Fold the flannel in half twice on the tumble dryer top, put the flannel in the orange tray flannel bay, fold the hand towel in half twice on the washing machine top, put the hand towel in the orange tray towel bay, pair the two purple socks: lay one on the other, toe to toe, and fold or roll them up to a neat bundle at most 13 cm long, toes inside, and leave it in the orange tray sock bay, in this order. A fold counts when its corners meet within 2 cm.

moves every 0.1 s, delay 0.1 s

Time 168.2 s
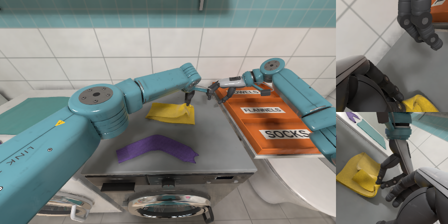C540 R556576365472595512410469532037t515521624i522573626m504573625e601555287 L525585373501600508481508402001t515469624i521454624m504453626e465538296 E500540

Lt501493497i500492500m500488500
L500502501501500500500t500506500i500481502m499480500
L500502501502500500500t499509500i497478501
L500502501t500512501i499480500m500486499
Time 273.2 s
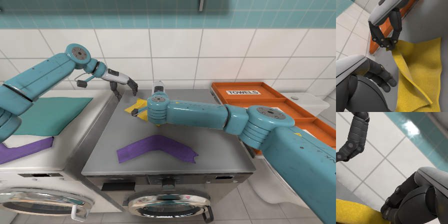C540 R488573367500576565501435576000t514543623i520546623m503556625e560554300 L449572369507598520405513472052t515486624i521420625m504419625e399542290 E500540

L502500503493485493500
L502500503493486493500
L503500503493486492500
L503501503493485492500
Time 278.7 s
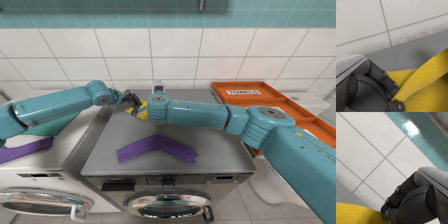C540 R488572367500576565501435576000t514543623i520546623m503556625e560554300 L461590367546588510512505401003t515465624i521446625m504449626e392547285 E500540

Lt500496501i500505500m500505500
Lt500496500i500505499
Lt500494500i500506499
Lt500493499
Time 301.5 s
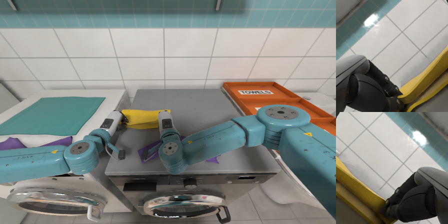C540 R494590340494574567493433574000t513546624i521544624m502550627e569553299 L450590340506574567493567426000t515461625i522452625m503454625e377557266 E500540

R500500500
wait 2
Lt504469485i497518491m502508495
L501499501t502485493i499504497m501497498
L501498502t500505499i500487501m500487501
Lt500513500i500483501m500484500
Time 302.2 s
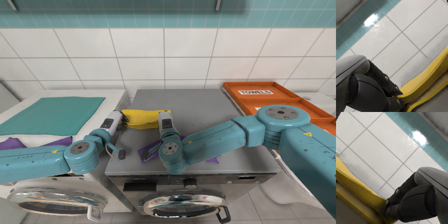C540 R494590340494574567493433574000t513546624i521544624m502550627e569553299 L450590341506574567493567426000t515461624i522447626m504449625e377557267 E500540

L500499501t500515501i499481500m501484500e500496502
L500499501i499488500m501488500
L501499501t500504500i499496499m500494500
Li500501500
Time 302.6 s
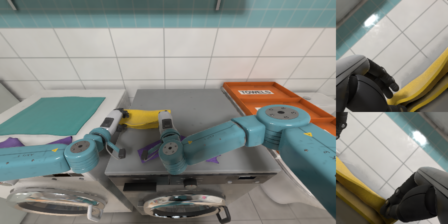C540 R494590340494574567493433574000t513546624i521544624m502550627e569553299 L451589341506574567493567426028t515475624i521431626m504432625e377556267 E500540

Lt500499500
hold
Li500501500
hold
L499500500t500503500i500498500m500498500
L498499497t500506500i500494500m500495500
L495499493i500495500
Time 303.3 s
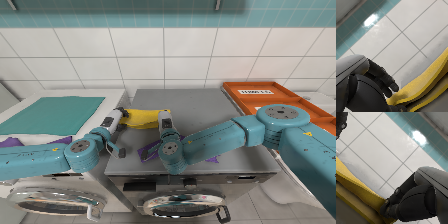C540 R494590340494574567493433574000t513546624i521544624m502550627e569553299 L450589341506574567493567426029t515475624i521432626m504431625e377556267 E500540

L490500489500501500500
L485500489500502500500t500501500
L483498490499508500500
L481496493498514501500
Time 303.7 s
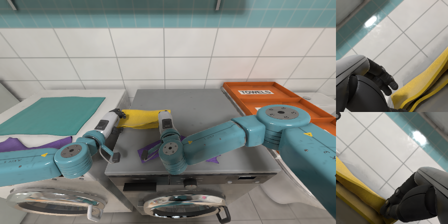C540 R494590340493574567493433574000t513546624i521544624m502550627e569553299 L446589337508574566491567426037t515479624i521427626m504427625e371554258 E500540

L480494494498518501500
L479494496498518500500
L482495499497518501500
L486496501497518501500
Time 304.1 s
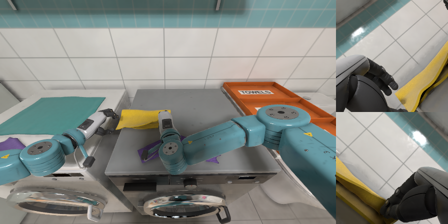C540 R494590340493574567493433574000t513546624i521544624m502550627e569553299 L438587334523576560472564429037t515479624i521427626m504427625e365547243 E500540

L489496504497518501500
L491497505497518502500
L493496506498516501500
L494495507499514501500
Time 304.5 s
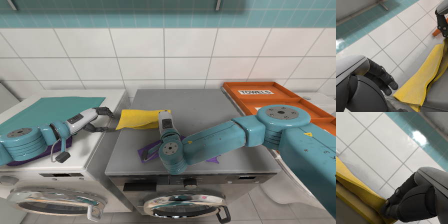C540 R494590340494574567493433574000t513546624i521544624m502550627e569553299 L434585336535580549453561436037t515479624i521427626m504427625e365543241 E500540

L495497508499513501500e503488513
L494498509498515502500
L494500509497517502500
L495498510498518502500
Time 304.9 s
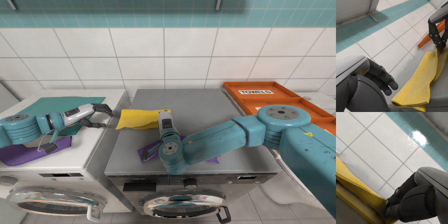C540 R494590340494574567493433574000t513546624i521544624m502550627e569553299 L432583338543581539439558447037t515479624i521427626m504427625e366537248 E500540

L498499510498518502500
L500500510498517503500
L501500510498517504500
L502500510499518504500
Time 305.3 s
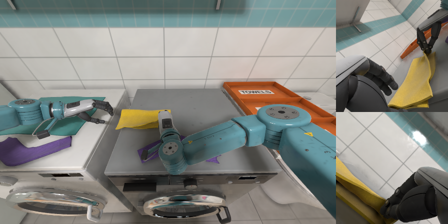C540 R494590340494574567493433574000t513546624i521544624m502550627e569553299 L431583342549584525425555463037t515479624i521427626m504427625e372534260 E500540

L503500510499518503500
L504501511499518503500
L505502511499517503500
L506502510499515503500
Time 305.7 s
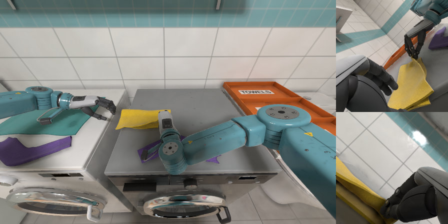C540 R494590340494574567493433574000t513546624i521544624m502550627e569553299 L432583346549586511415550484037t515479624i521427626m504427625e382534275 E500540

L506501508499513503500
L505501506499510503500
L504501504500507502500
hold
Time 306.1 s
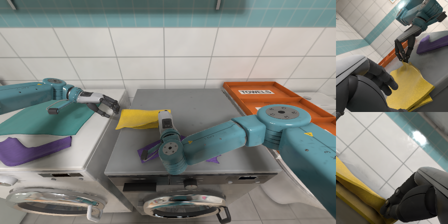C540 R494590340494574567493433574000t513546624i521544624m502550627e569553299 L434584349547588501412547498037t515479624i521427626m504427625e391536284 E500540

L500500501500501500500
hold
hold
hold
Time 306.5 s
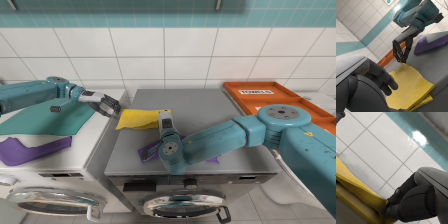C540 R494590340494574567493433574000t513546624i521544624m502550627e569553299 L435584349547588500412547500037t515479624i521427626m504427625e392537285 E500540

L502501501500499500500
L503501502500498500500
L505502504500497500500
L506503505500496500500
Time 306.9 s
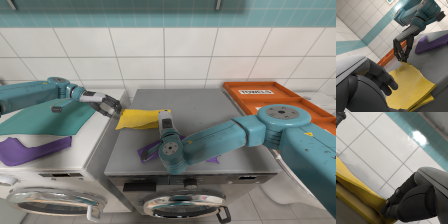C540 R494590340494574567493433574000t513546624i521544624m502550627e569553299 L436585350547588501412547498037t515479624i521427626m504427625e392537285 E500540

L508504506500495500500
L509504506500494500500
L509505506500492500500
L508506506500492500500
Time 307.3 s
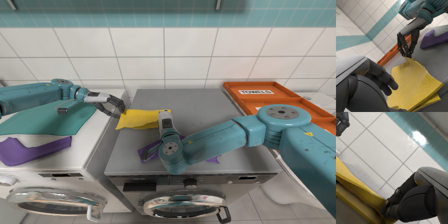C540 R494590340494574567493433574000t513546624i521544624m502550627e569553299 L440587353546588505412547490037t515479624i521427626m504427625e391536284 E500540

L506508505500494500500
L504509505500496500500
L503511504
L502511504501499500500
